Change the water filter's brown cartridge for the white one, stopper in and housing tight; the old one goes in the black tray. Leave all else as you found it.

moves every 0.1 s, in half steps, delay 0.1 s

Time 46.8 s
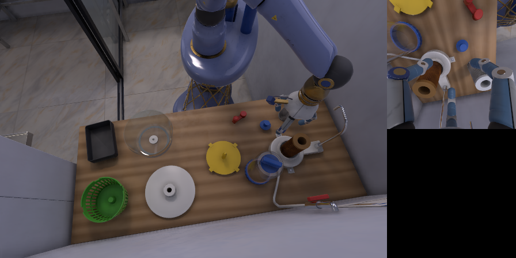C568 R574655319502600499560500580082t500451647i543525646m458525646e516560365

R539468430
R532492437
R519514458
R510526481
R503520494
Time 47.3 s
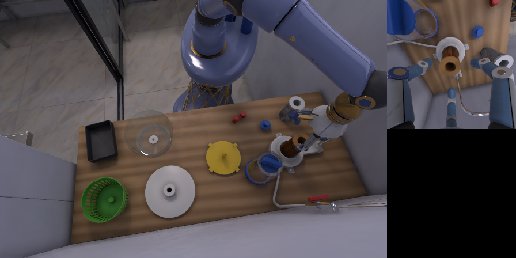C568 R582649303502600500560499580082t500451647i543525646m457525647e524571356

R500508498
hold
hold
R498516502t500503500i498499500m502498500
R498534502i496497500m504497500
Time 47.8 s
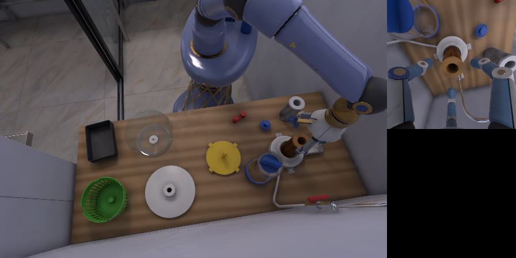C568 R583652302502600499560500580082t500451647i543525646m457525647e524572355

R498544500t500511499i486492498m514492498
R500546500t500504500i497498500m503498500
R500536502t500507500i495497500m505497500
R500524502t500509500i494497501m506497501
R500512502t500512500i490494500m510495500
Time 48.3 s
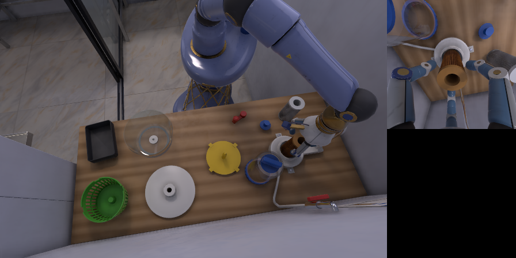C568 R583662302502600499560500580066t500458646i535520646m465520646e524575353

Rt500504500i497498500m503498500
R500500500t500506498i491495497m510495497
Rt500514495i481489492m520489492
R500496500t500521491i473485486m528484486
R498478502t500520492i473485487m527485487
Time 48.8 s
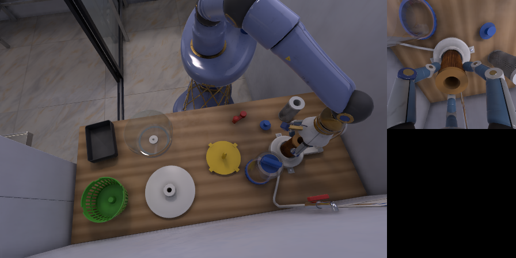C568 R583664302502600499560500580050t500467646i529516646m471517646e525575353

R498456502500502500500
R492438503500504500500i474486488
R481426506500508500500
R454430513500512500500
R427438517502514500500
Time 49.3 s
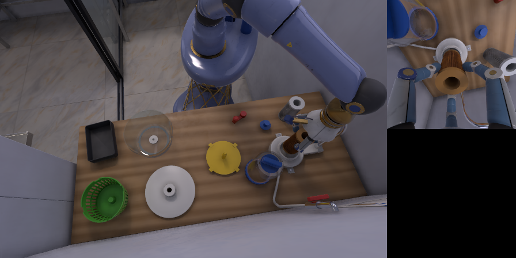C568 R581652303502600499562500578049t500468645i529516645m471516646e523570356

R411450519502514500500
R405460521502512500500
R397468520500514500500
R393474517502514502500
R389478517502514502500
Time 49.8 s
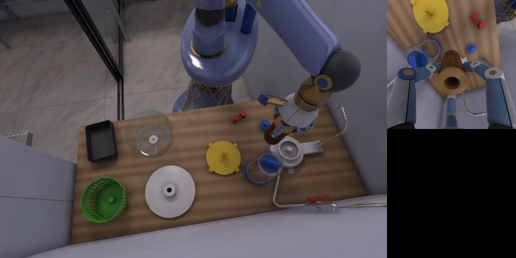C568 R558639308502600498572500570049t500468645i529516645m471516646e509557370

R391484515502514500500
R390486513502514500500
R390488513502514502500
R392490511500514502500
R392490509500514502500
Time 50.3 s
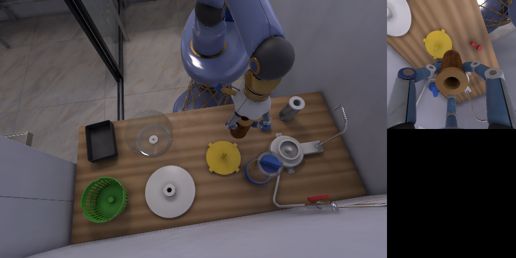C568 R529635312502600498580500560049t500468645i529516645m471516646e500550384

R396492508502514500500
R396494508502514500500
R394496507500514502500e474500515
R392498509500514502500i474487488
R390500509500514502500
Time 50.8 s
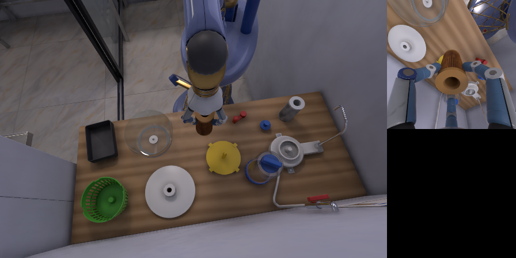C568 R501633314502600498588499548049t500468645i529516645m471516646e495548391

R392502507500514500500
R390504509500514500500
R388506509502514502500
R390506507502514502500
R393508505500514502500
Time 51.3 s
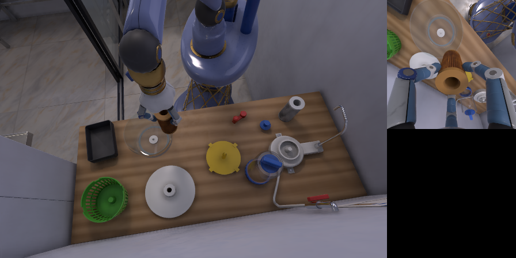C568 R471634316502600498593499536049t500468645i529516645m471516646e486550391

R395512503500514502500
R395514501500514502500
R398518498500514500500
R398520498498514500500
R400520498498514502500
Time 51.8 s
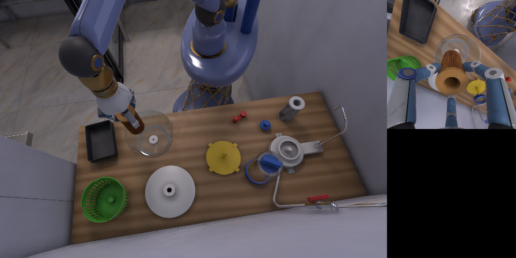C568 R443637316501600499597499524049t500468645i529516645m471516646e474557387

R398522498500514502500
R396530495500514502500
R398540494500512502500
R410550495500508502500
R424558495500504502500
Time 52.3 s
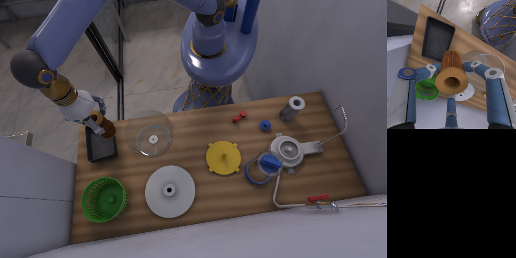C568 R415645315501600499599499512049t500468645i529516645m471516646e459571380

R450556494498502502500
R476546495
R494526497
R500508500500500502500
hold
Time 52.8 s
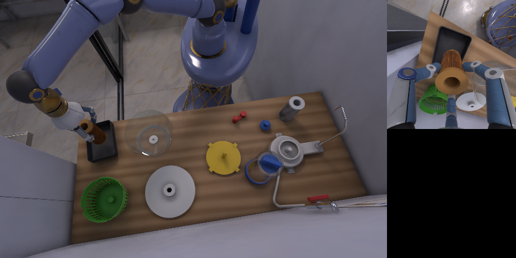C568 R404658314501600498600499510049t500468645i529516645m471516646e452582376

hold
R500518498
R498540498i473488488m527486487
R496548500
R498544502
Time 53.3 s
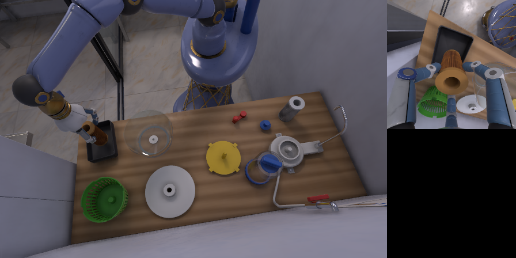C568 R403662314500600498600500510049t500469645i528516645m471516646e451583375

R498534502
R498526500t500514495i480490492m521489491
Rt500505499i493496498m508496498
R500500498t500499500i501500500m499500500
Rt500499500i501501500m499500500
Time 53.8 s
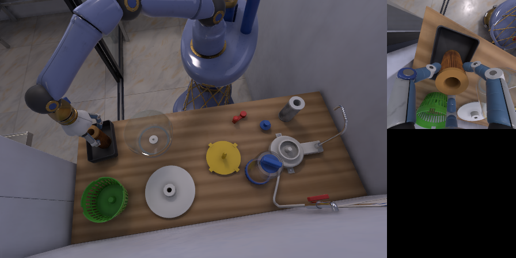C568 R403670314500600498600500509050t500468645i529517646m471517646e450586375

Rt500498500i501501500m499501500
Rt500498500i501501500m498501500
Rt500494500i504503500m495503500
Rt500488500i511507500m490506500
Rt500487501i511507501m490506501
Rt500490501
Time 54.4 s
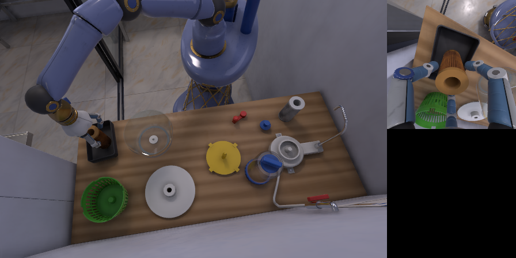C568 R403671314500600498600500510064t500461646i534520646m465520646e450586374

hold
R500498500m498501500
R500480500i501500500
R500454500
R508436501
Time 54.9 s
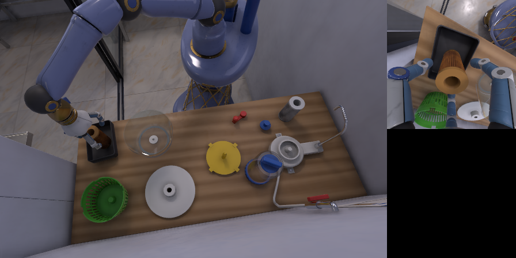C568 R403669314500600498600500509082t500451647i542525647m458524647e450586375

R518428502
R544432505
R571440511
R593452515
R601464516
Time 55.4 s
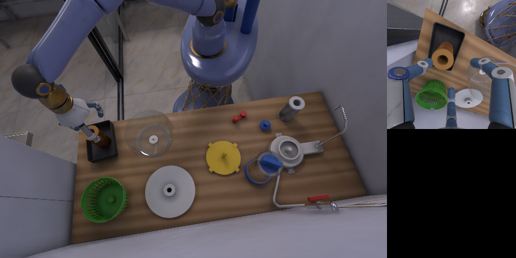C568 R412652315500600498600500509083t500451647i543525647m457525647e457573379

R605474515
R609480515
R609486515
R609488515
R609490515
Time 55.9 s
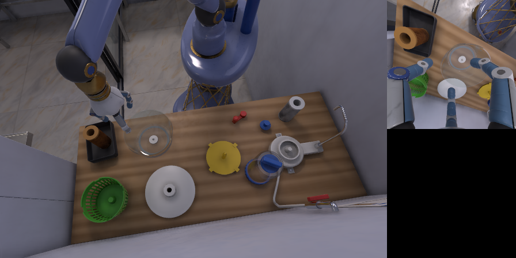C568 R440645319499600497600501509083t500451647i543525647m457525647e474556388

R611490517
R612492520
R611494517
R609496515
R607498515
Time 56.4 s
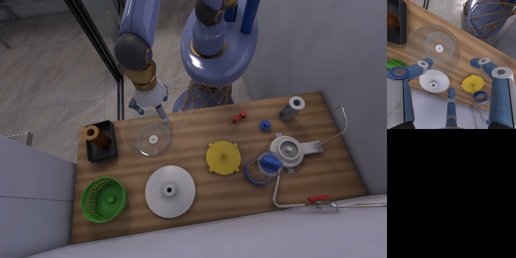C568 R469643324500600498600501509083t500451647i543525647m457525647e490547395

R611500515
R611502511
R611502511
R609504515
R609506517
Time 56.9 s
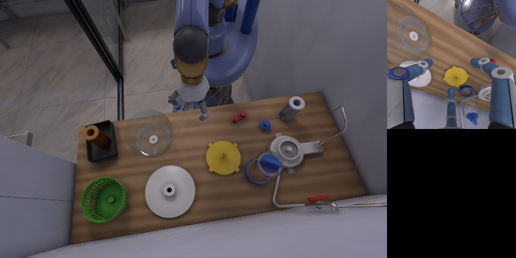C568 R499643328500600498600501509083t500451647i543525647m457525647e502544401

R611508517
R611510515
R607510513
R607510513
R605510515e501506474
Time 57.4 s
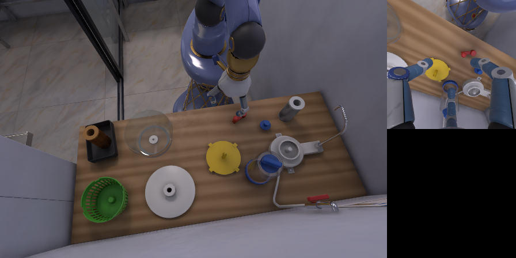C568 R528645332500600498600501509083t500451647i543525647m457525647e507544401

R607510515
R607512513
R609514513
R605516513
R607516515
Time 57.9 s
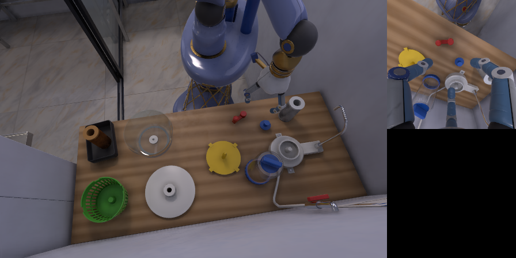C568 R557648336500600498600501509083t500451647i543525647m457525647e510546391

R607516515
R605520515
R599528514
R577532511
R547534508
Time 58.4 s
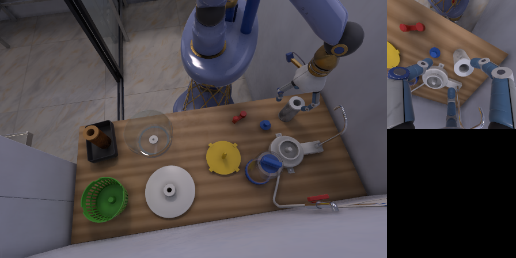C568 R586654340500600498600501509083t500451647i543525647m457525647e521554376

R522524503
R508510501
hold
hold
R498516500t500501500i499500500m501500500
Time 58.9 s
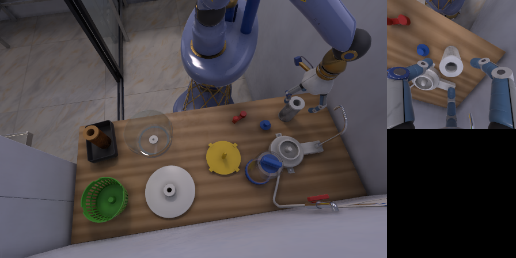C568 R593659341500600498600500509083t500451647i543525647m457525647e525557372

R500534502t500502500i497498500m503499500
R502544502t500510499i487493498m513493498
R502546502t500505500i496498500m504498500
R500538500t500508500i494497500m506496500
R500528500t500510501i494496501m506496501
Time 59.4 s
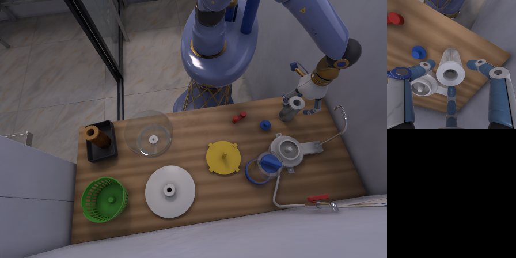C568 R593668341500600498600500509067t500458646i535520646m465521646e528560369

R498514502t500512500i490494500m510494500
Rt500506500i495497500m505497500
R500498500t500508497i490494497m511494497
Rt500516494i480488492m521488491
R500496500t500523490i471483485m529483485
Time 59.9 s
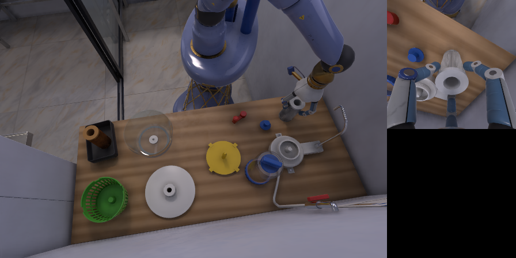C568 R592671341500600498600500509052t500467647i530517647m470517647e528561368

R498480498t500522491i472484486
R497458492
R492440469
R487430442
R484436419
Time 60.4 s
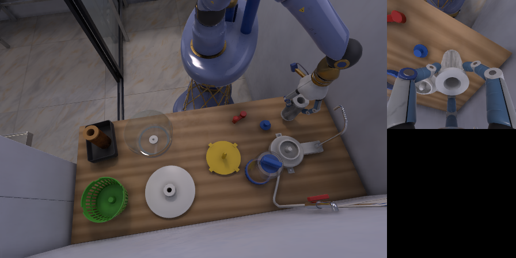C568 R592663338500600498600500509049t500469646i529516646m471517646e526559370

R483446409
R481458403
R482470401
R481486405
R480502415
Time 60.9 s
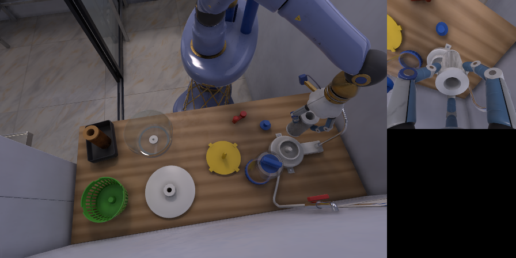C568 R587650315501600499600500510049t500469646i529516646m471517646e524564363

R487522442i471486486
R495534471
R499524490
hold
hold
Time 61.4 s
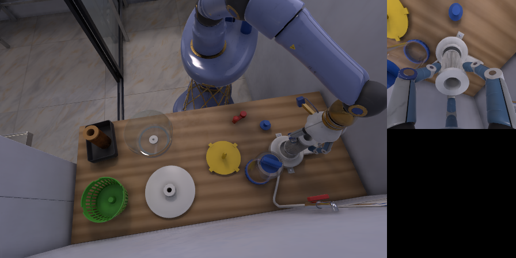C568 R584655301500600499600500510049t500469646i529517646m471516646e525572355

hold
R498514500
R496528500
R498534498
R500534500e495514487
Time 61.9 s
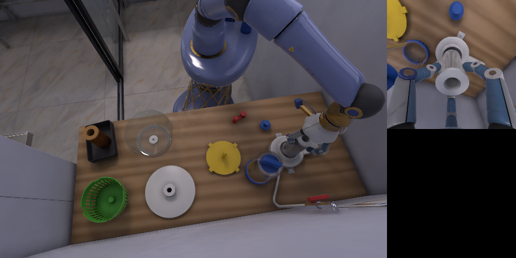C568 R584658301500600498600500509049t500469646i529517646m471516646e525573355

R500530500
R498524500
R498514500
hold
hold
